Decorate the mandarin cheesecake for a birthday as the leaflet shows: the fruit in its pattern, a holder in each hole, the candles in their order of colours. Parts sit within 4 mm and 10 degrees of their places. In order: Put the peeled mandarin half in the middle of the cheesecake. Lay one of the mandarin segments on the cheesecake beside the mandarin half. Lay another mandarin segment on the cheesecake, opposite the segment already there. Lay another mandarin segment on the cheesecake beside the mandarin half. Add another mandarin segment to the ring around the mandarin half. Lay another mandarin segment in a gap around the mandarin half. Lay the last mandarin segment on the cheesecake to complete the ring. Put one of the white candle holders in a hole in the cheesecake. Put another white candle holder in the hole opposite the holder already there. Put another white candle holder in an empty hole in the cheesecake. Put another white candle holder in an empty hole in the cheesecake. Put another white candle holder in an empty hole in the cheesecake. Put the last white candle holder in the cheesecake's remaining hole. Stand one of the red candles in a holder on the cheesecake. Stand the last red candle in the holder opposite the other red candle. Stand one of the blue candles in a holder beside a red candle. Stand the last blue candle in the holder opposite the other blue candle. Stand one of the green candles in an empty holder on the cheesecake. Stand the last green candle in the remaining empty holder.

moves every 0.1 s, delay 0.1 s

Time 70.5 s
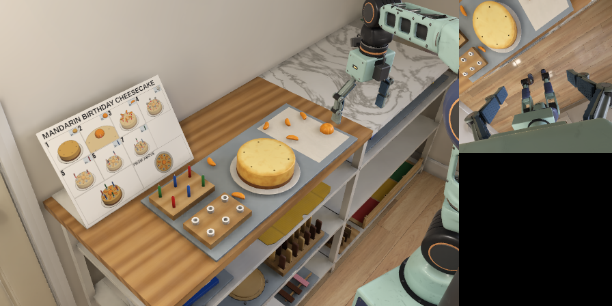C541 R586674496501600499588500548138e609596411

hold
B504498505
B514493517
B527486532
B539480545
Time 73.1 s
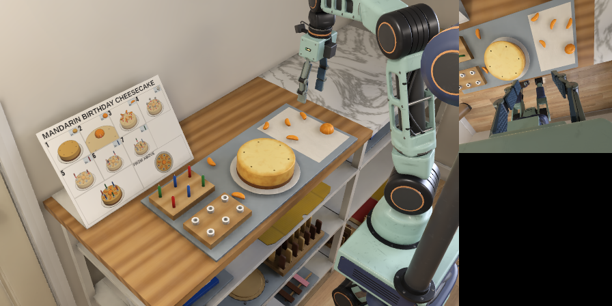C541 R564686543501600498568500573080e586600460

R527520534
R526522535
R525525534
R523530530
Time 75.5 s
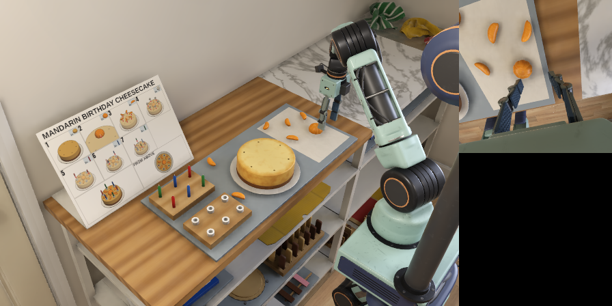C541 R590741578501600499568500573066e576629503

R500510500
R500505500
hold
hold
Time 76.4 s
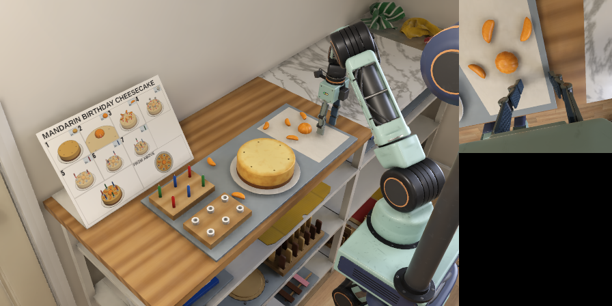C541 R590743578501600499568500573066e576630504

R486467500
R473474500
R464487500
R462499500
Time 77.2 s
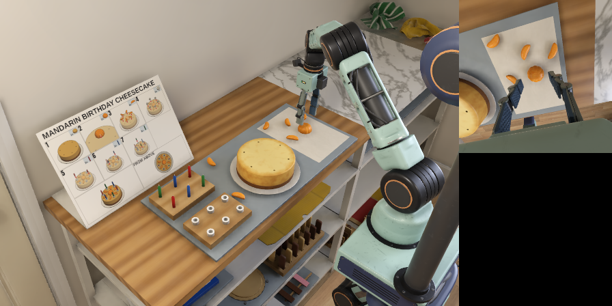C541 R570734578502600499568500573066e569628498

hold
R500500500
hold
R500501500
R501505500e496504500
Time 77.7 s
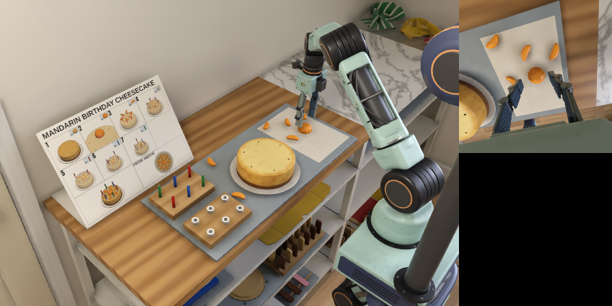C541 R570736578501600499568500573066e569629499

R502511500
R502517500
R502520500
R501517500
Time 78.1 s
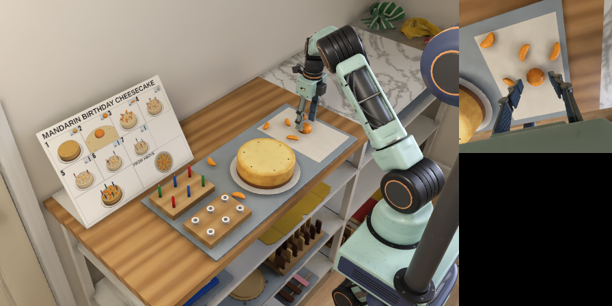C541 R571741578501600499568500573066e568631500

R500511500
hold
R501501500
hold
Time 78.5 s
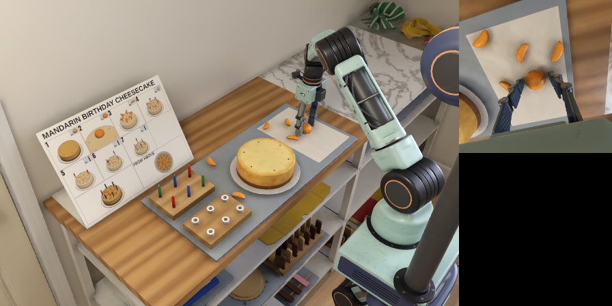C541 R571745578501600499568500573066e567633502

hold
R500500500500500500476
hold
hold
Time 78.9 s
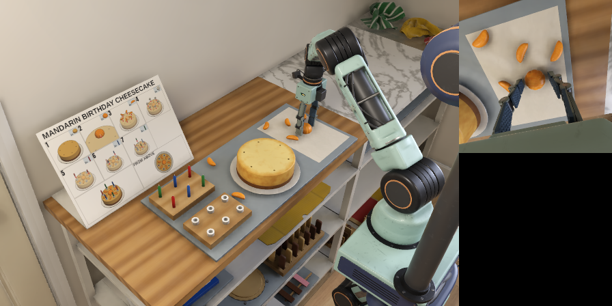C541 R571745578501600499568500573060e567633502

hold
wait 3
R500500500500500500490
hold
hold
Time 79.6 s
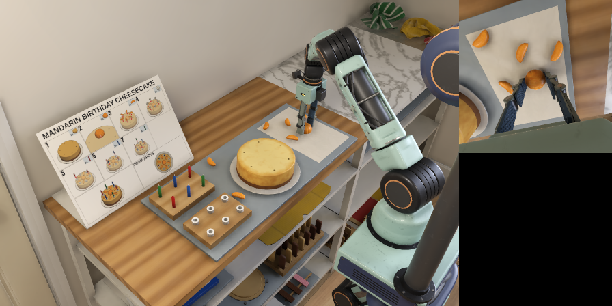C541 R571745578501600499568500573049e567633502

hold
hold
R500492500
R500481500
R499467500
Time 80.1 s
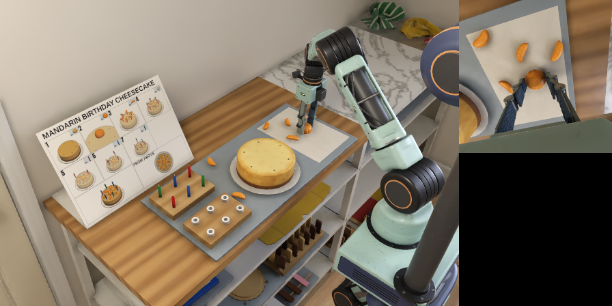C541 R571744578501600499568500573049e568632501

R496457497
R491456489
R484462479
R479473471
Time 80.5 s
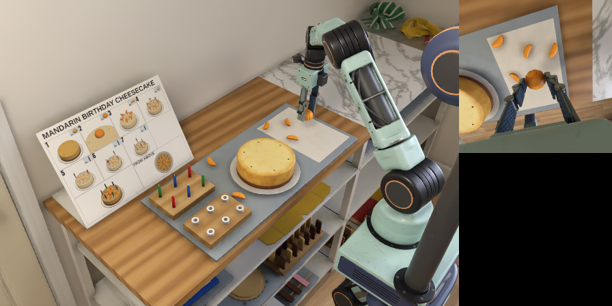C541 R569728576501600499568500573049e569624495

R475483465e492481468
R472492462
R471496461
R472498461
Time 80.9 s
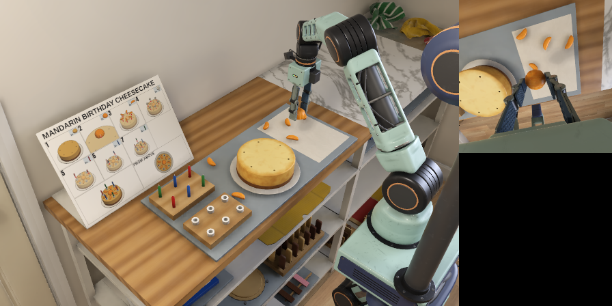C541 R559719562501600500568500573049e567615481

R472498460
R472499460
R472499459
R471500459
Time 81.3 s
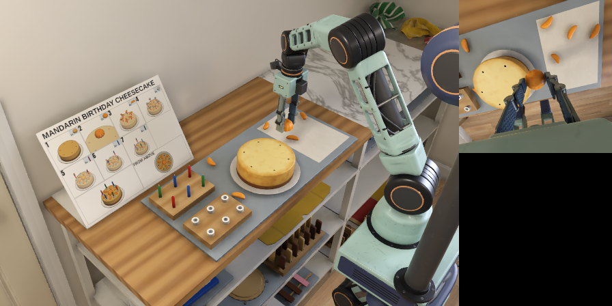C541 R548718547501600500568499573049e567610469

R472502461e498495477
R475507466
R479511471
R487513483
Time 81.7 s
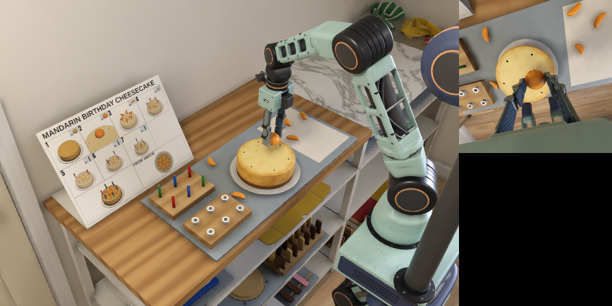C541 R534720528501600499568499573049e567607459

R494513494
R499509499
hold
hold
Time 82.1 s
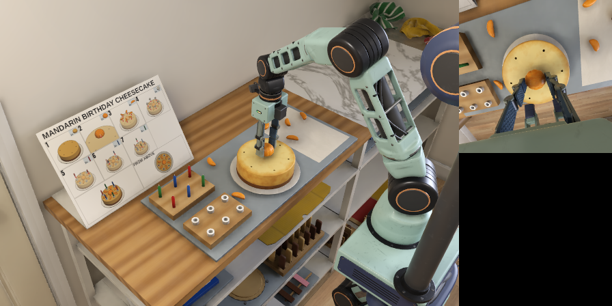C541 R531725524501600499568500573049e564608458

hold
R500502501
R501503500
R501505500
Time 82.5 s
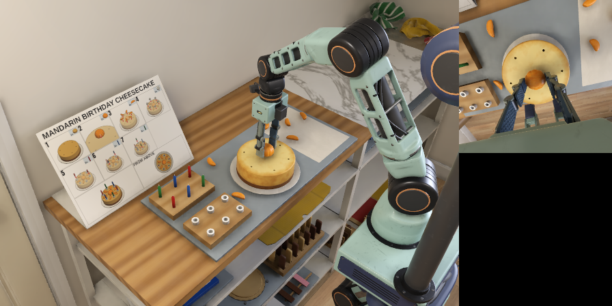C541 R531725524501600499568500573049e564608458

R500506499
R499507499
R500506500
R501504500
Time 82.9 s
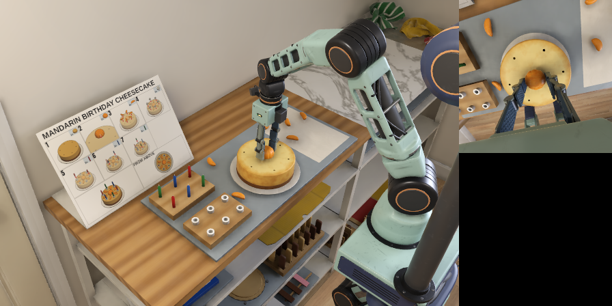C541 R531727524501600499568500573049e563609458

R501503500
hold
hold
R501501500500500500514
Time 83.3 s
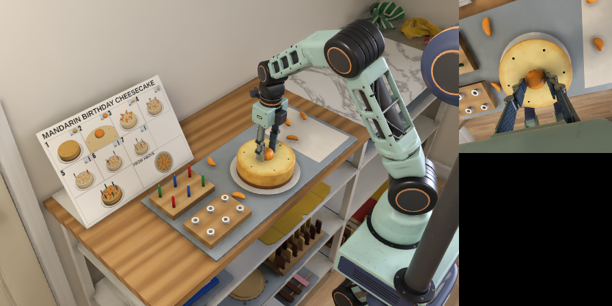C541 R531729523501600499568500573049e563609459

hold
hold
hold
hold
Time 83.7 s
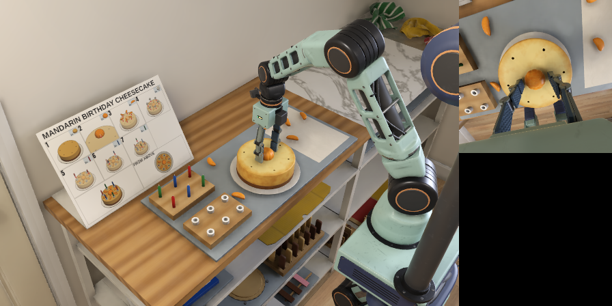C541 R532729523501600499568500573063e563609459

hold
R500492500
R498483501500500500475
R488475503500502500500
R475473505500503500500
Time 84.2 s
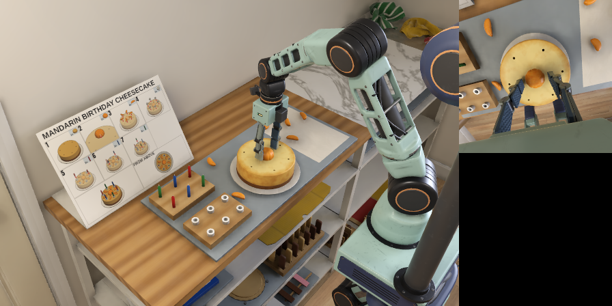C541 R531725524501600499568500573063e565608458

R463481507500505500500
R457492509500507500500
R454499510500507500500e468523506
R454502510500508500500
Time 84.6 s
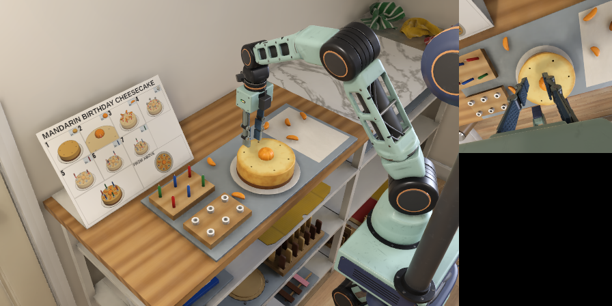C541 R517717527501600499573500568038e559611458

R454503509500508500500
R455505509500508501500
R459515509500508501500
R467526507500507501500
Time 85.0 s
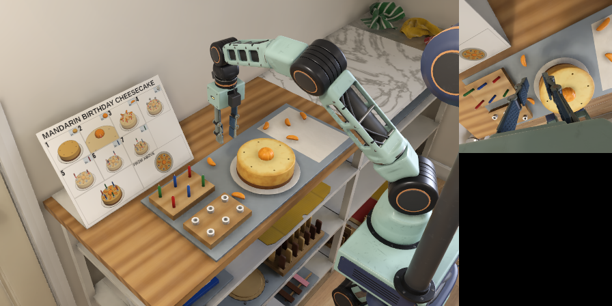C541 R497718531502600499581499559038e546623463

R478533505501505501500
R489533502501503501500
R497525501
R500518500500501501500
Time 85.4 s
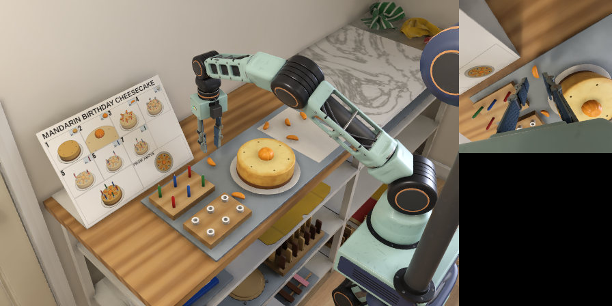C541 R487731533502600499585499552038e538634467

R501509500
hold
hold
R500500499
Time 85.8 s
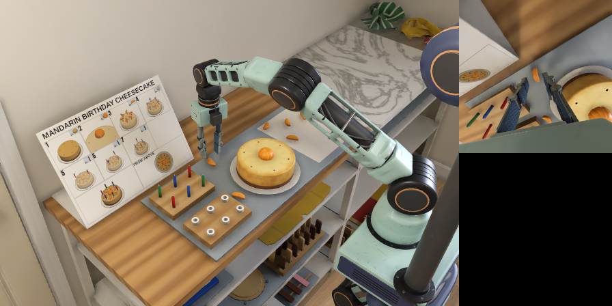C541 R487736533501600498586500551038e537636468

hold
R500503500
R501507500
R500513500
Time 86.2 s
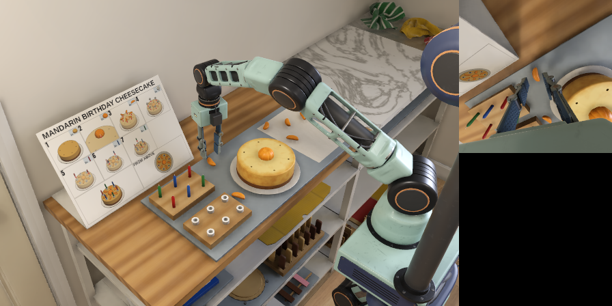C541 R487736533501600499586500551038e537636468

R499515500
R500516501
R501515500
R500511500
